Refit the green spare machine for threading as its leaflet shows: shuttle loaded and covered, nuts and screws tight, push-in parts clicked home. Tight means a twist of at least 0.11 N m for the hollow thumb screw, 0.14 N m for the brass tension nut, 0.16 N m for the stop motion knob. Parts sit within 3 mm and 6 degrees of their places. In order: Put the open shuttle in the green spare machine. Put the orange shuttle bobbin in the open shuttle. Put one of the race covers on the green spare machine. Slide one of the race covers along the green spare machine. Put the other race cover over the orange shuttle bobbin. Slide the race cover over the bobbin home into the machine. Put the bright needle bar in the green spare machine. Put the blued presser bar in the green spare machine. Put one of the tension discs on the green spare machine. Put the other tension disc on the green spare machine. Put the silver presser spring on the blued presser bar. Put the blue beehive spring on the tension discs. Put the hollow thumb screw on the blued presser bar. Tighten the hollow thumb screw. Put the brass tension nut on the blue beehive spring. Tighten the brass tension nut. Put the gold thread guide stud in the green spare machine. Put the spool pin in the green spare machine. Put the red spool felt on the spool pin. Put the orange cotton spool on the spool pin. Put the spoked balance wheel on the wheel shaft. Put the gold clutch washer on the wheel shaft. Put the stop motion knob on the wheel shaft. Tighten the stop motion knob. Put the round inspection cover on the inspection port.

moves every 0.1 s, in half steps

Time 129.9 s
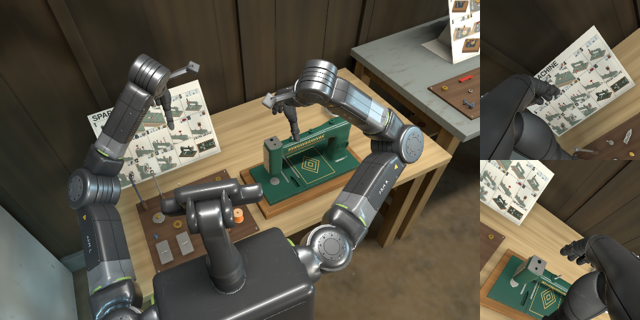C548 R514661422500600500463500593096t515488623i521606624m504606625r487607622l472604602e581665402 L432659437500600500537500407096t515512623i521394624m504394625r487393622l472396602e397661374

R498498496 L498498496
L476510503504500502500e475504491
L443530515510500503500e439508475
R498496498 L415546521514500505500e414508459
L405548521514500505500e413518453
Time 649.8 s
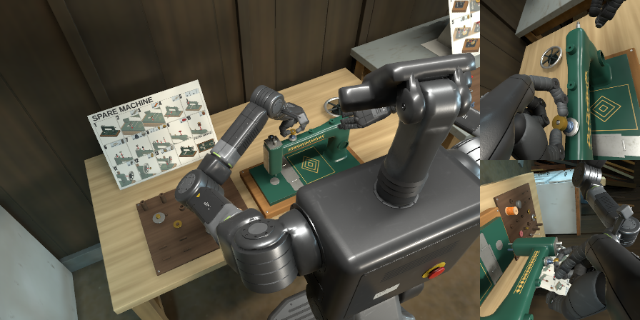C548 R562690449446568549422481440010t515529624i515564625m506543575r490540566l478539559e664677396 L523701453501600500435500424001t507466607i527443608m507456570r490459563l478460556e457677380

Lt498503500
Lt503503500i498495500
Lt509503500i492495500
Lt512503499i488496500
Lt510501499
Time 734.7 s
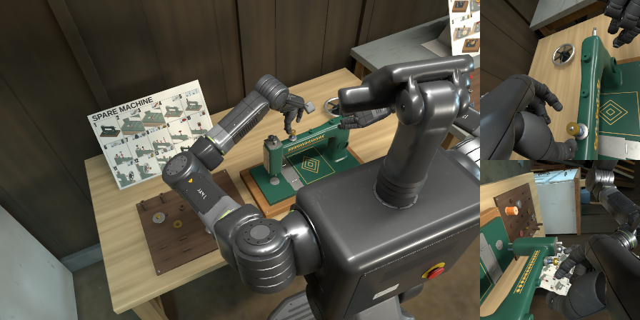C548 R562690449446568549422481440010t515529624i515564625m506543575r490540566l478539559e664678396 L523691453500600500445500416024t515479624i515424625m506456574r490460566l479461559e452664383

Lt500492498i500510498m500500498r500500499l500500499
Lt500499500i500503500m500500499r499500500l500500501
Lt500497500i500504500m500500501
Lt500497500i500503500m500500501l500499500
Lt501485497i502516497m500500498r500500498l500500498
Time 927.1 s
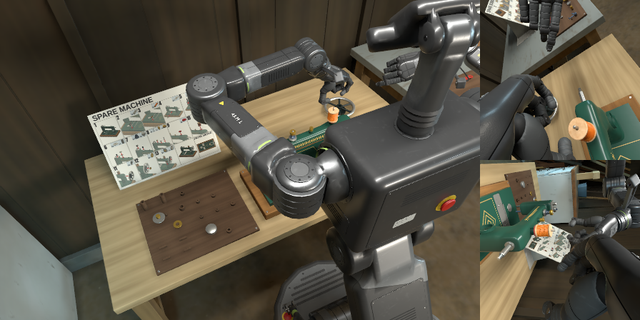C548 R600680485445568549423481439029t515517624i515577625m506543575r490540566l478539559e688669421 L557682469501600500415501447026t516482606i516424607m506457574r490460566l479461560e466634419

hold
R498496500
R494492504500502504500
R489486511503504512500e496508500
R483480521505508520500e494512500
R480474533505512526500e492514504
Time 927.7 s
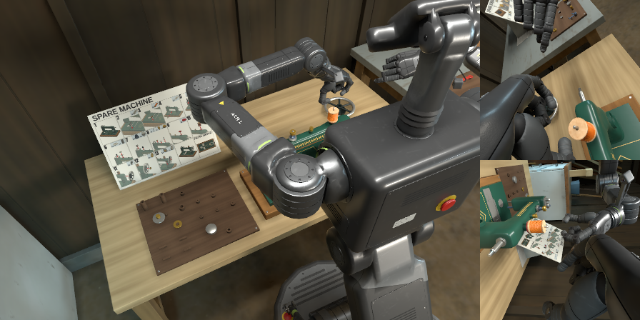C548 R598678488442563551423476441029t515517624i515577625m506543575r490540566l478539559e687670421 L557682469500600500415500447026t516482606i516424607m506457574r490460566l479461560e466634419

R478466543506516532500e488518507
R479460555506520538500e486522509
R484456567506524542500e482524509
R490458581507532546500e481526511
R499460590505538546500e477528513
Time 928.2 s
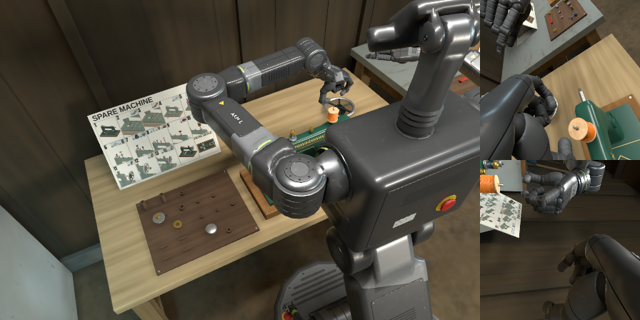C548 R593667505436539566424453455029t515517624i515577625m506543575r490540566l478539559e683675424 L557682469500600500415501447026t516482606i516424607m506457574r490460566l479461560e466634419

R509470600500546544500e475532515
R522480609496552542500e471530520
R532500614490556537500e467530522
R538522614484558531500e463530526
R540546608475560523500e461528528
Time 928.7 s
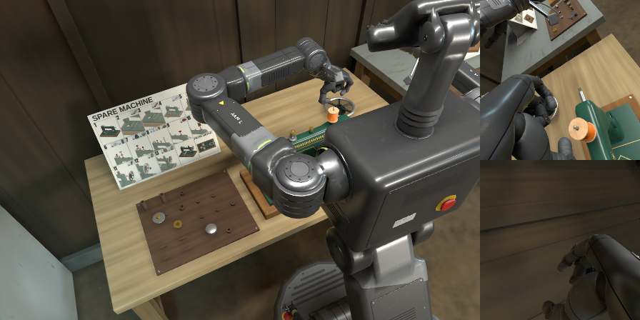C548 R599664531457525587432428487029t515517624i515577625m506543575r490540566l478539559e676682430 L557682469500600500415500447026t516482606i516424607m506457574r490460566l479461560e466634419

R540572600467560516500e460524530
R535592586460558508500e458520532
R526612569454552501500e456518534
R515624547446544493500e456514536
R502624528441536491500e454508541
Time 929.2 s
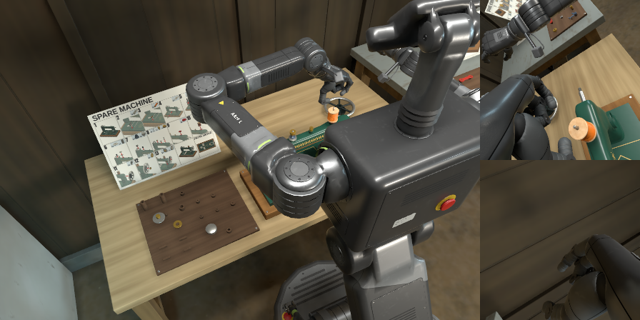C548 R610691556501557582447431549029t515517624i515577625m506543575r490540566l478539559e665687439 L557682469500600500415500447026t516482606i516424607m506457574r490460566l479461560e466634419

R482614509438528493500e452500547
R460594496436522502500e451488553
R443562487438516509500e451478557
R437530483445510515500e457470554
R437510479451506517500e463466550
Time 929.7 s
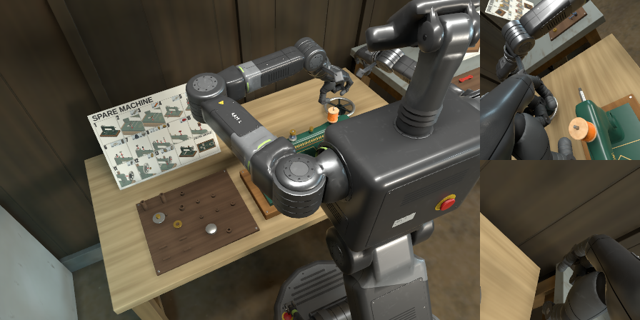C548 R600714554510591539460468586029t515517624i515577625m506543575r490540566l478539559e653684452 L556682469500600500415500447026t516482606i516424607m506457574r490460566l479461560e466634419

R443498477457504514500e466464546
R449490477463504512500e470466540
R457488476468502508500e474470533
R465486478474500505500e477472525
R473486481478500505500e483476519
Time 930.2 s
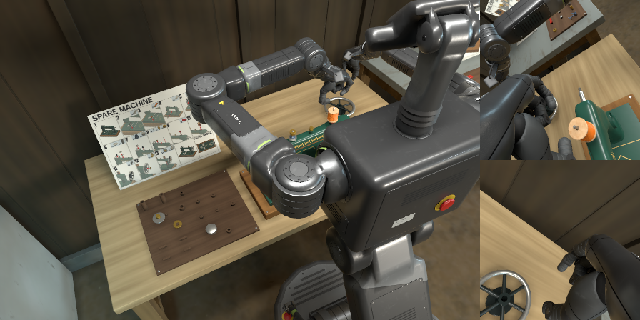C548 R587714547502600508464493593029t515517624i515577625m506543575r490540566l478539559e646675461 L557682469500600500415500447026t516482606i516424607m506457574r490460566l479461560e466634419

R479488485484500503500e487482515
R487494489
R494494494496500500500
hold
hold
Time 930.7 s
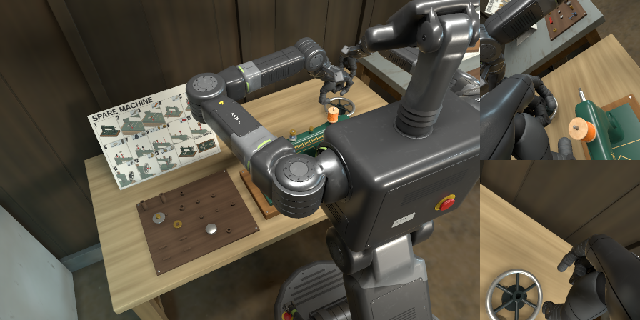C548 R585713545500600500464500593029t515517624i515577625m506543575r490540566l478539559e644673463 L557682469500600500415500447026t516482606i516424607m506457574r490460566l479461560e466634419

hold
hold
R500502496e498512498 L498496496
R500510496e494524496
R498518496e492534496 Le502510502
R500522498e492538498 L500496498e502512502
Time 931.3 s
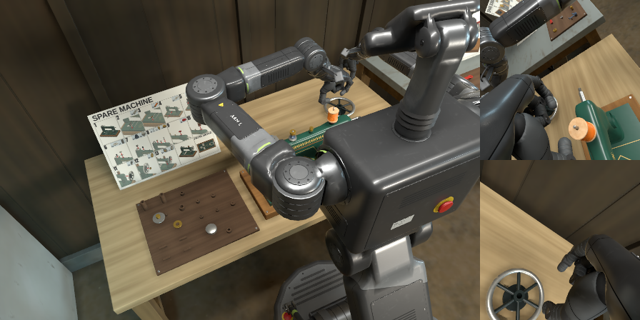C548 R585716545500600500464500593029t515517624i515577625m506543575r490540566l478539559e643677462 L556682469501600500415501447026t516482606i516424607m506457574r490460566l479461560e466635419

R498530496e492546498 Le502516504
R498534498e492550498 Le502518504
R498538498e492554498 Le502520504
R500540498e494554498 Le500522504
R500540498e494554500 Le502522504
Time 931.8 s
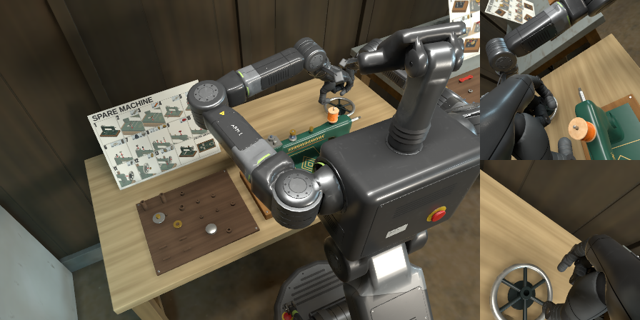C548 R585726545500600500464500593029t515517624i515577625m506543575r490540566l478539559e641690462 L557682469501600500415501447026t516482606i516424607m506457574r490460566l479461560e466640419

R500538498e496554500 Le502522506
R498538496e496554500 Le502522506
R498532496e496550500 Le502520506
R500528498e494544500 Le502516506
R500522498e494536500 Le500516504
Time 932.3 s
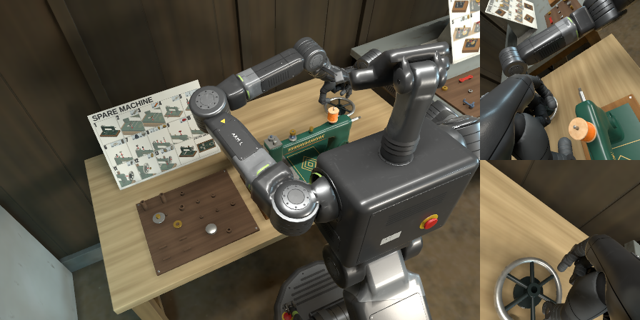C548 R585735545500600500464500593029t515517624i515577625m506543575r490540566l478539559e640703462 L557682469500600500415500447026t516482606i516424607m506457574r490460566l479461560e467645421

R498516498e494528500 Le500512504
R498508498e494522500 L498502496
R500502498e494514498
hold
L500496498
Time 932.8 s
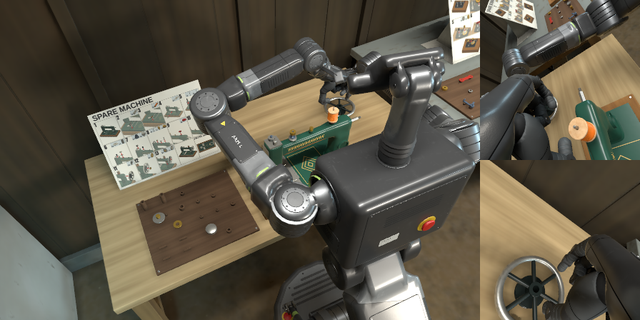C548 R585737545500600500464500593029t515517624i515577625m506543575r490540566l478539559e639708462 L557682469501600500415501447026t516482606i516424607m506457574r490460566l479461560e466647421

hold
hold
R496514498
R494530498502502500500
R496540498
R498538498500502500500
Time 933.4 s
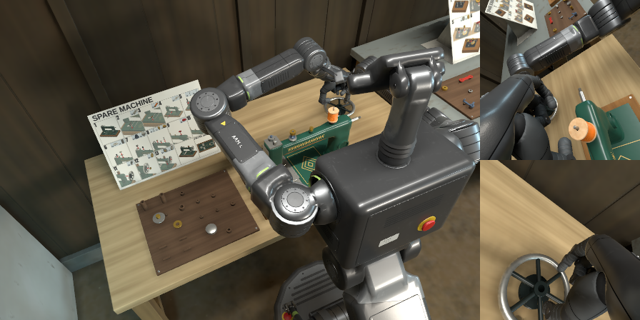C548 R584742545500600500465500594029t515517624i515577625m506543575r490540566l478539559e638710461 L557682469500600500415500447026t516482606i516424607m506457574r490460566l479461560e467647421

R498538500500504500500
R496536500
R498524498
hold
R500498498
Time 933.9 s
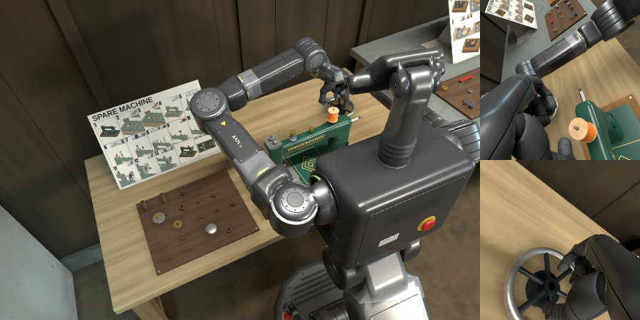C548 R584750546500600500467500594029t515517624i515577625m506543575r490540566l478539559e637712459 L557682469501600500415500447026t516482606i516424607m506457574r490460566l479461560e467647421

hold
hold
R498500500
R498504502
R498506502
R500506502
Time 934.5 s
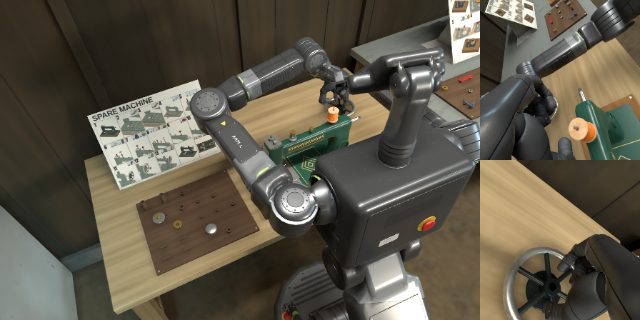C548 R583752546500600500467500594029t515517624i515577625m506543575r490540566l478539559e636713459 L557682469501600500415500447026t516482606i516424607m506457574r490460566l479461560e467647421

R500506500
R498506498
R498506496
R500504496
R500504498
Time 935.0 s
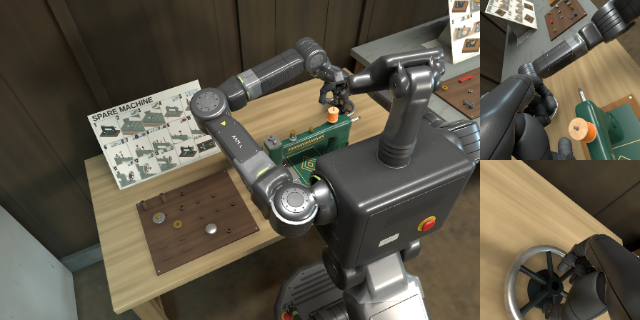C548 R584754546500600500467500594029t515517624i515577625m506543575r490540566l478539559e636713459 L557682469501600500415500447026t516482606i516424607m506457574r490460566l479461560e467647421

R500506498
R498506498
R498506498
R498504498
R500504498
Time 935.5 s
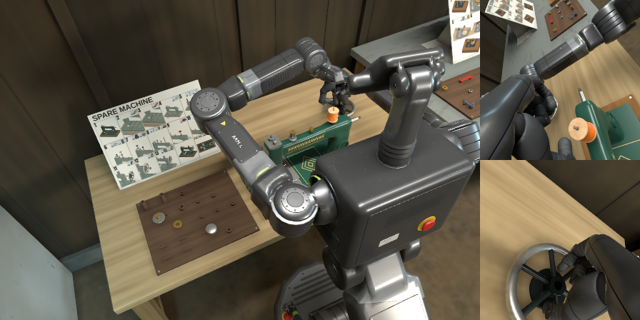C548 R583756547500600500467500594029t515517624i515577625m506543575r490540566l478539559e635714459 L557682469501600500415500447026t516482606i516424607m506457574r490460566l479461560e467647421

hold
hold
hold
R498496496
R498496494
R498496494
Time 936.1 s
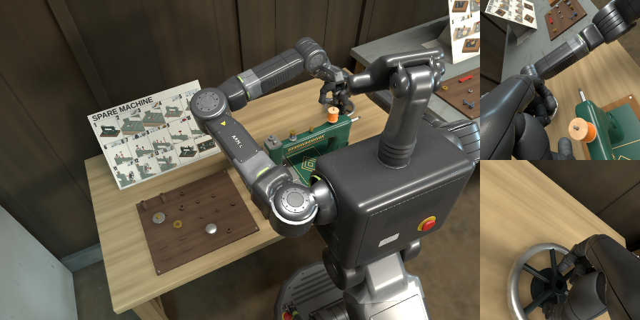C548 R583756546500600500467500594029t515517624i515577625m506543575r490540566l478539559e636714459 L557682469501600500415500447026t516482606i516424607m506457574r490460566l479461560e467647421

R500496496
hold
Rt500503500i499498500
Rt500505500i499495500
Rt500505500i500495500
Rt500505500i500495500
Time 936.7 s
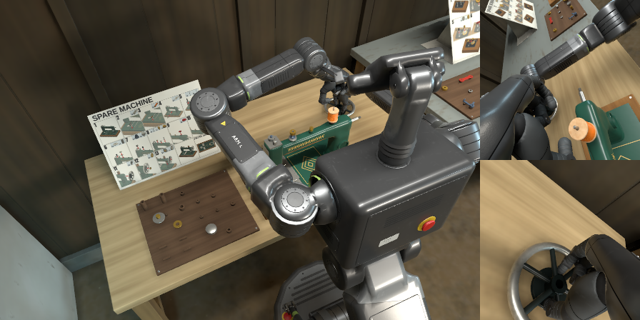C548 R583756546500600500467500594023t515520624i515574625m506543574r490540566l478539559e636714458 L557682469501600500415500447026t516482606i516424607m506457574r490460566l479461560e467647421

Rt500504500i500495500
Rt500504500i500495500
Rt500504500i500495500
Rt500505500i500495500
Rt500505500i501500500
Rt500501500i500498500
Rt502512497i502487497m500500498r500500499l501500499
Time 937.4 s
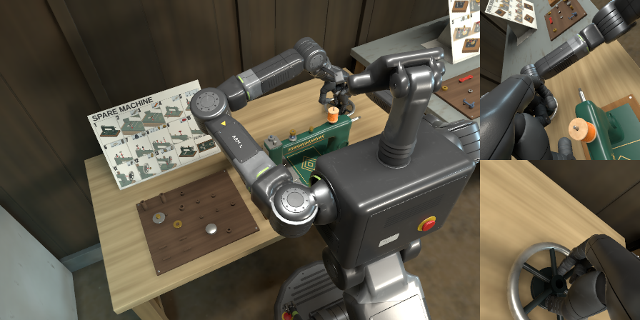C548 R584756546500600500467500594015t514526625i515569626m506543574r490540566l478539559e636714458 L557682469500600500415500447026t516482606i516424607m506457574r490460566l479461560e467647421

Rt503523492i504476492m500500497r500500497l501500497
Rt504531488i505469487m500500497
Rm500500497r500500497
Rt502522493i502478492m500500497r500500497l501500498 L498498496
Rt502513497i500486496m500500497l501501498
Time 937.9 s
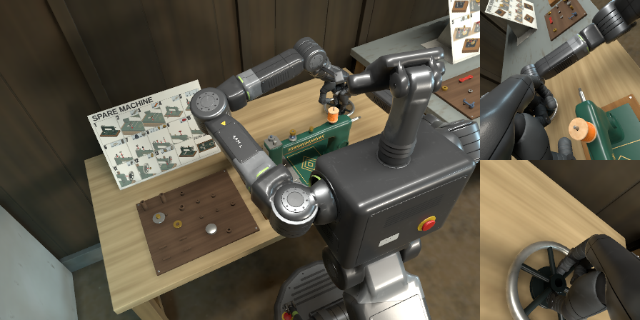C548 R583756546500600500467500594010t515529624i517565625m506543570r490540562l479539556e636714458 L557682469501600500415500447026t516482606i516424607m506457574r490460566l479461560e467647421

Rt502512497i500487496m500500497r500500497l500500498
Rm500500497r500500497l500500498
Rt503515496i501485496m500500497l500500498
Rm500500497r500501498l500501498
R502494498
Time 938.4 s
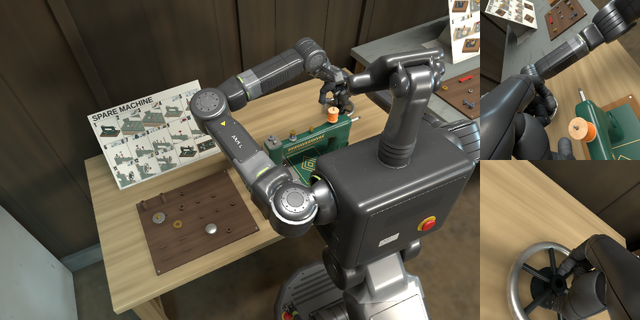C548 R583756546500600500466500594011t514528624i515565625m506543565r491540558l479540553e636714458 L556682469501600500415500447026t516482606i516424607m506457574r490460566l479461560e466647421

Rt503518494i502482494m500501498l500501499
Rt503513496i502487496r499501499l500501499
Rt501515496i502485496m500501499
Rm500501499l500501499
R500494498r500501499
R500490498
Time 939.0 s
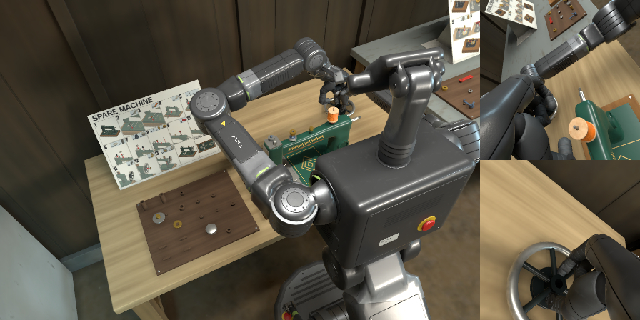C548 R584756546500600500467500594012t515528624i515565626m506545563r490542556l478542551e636714458 L556682469501600500415500447026t516482606i516424607m506457574r490460566l479461560e467647421

R500488498
R500486498
R498484498t502518495i503482494r500501500
R498482498t502521493i504479492
R500484498t502524492i504476491
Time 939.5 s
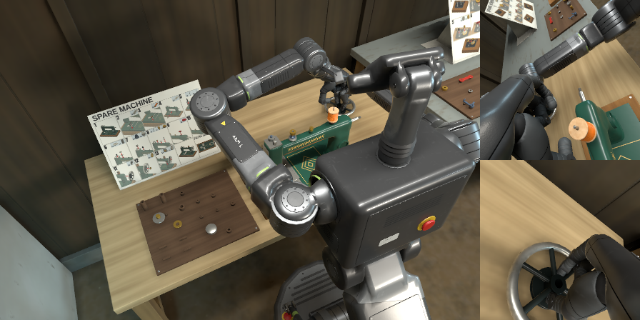C548 R584754546500600500467500594011t515529624i516565625m506545563r490543556l478542551e636714459 L557682469501600500415500447026t516482606i516424607m506457574r490460566l479461560e466647421

Rt503527490i505473489
R500488498t504530489i505471488
Rt504531488i506470487
hold
hold
hold
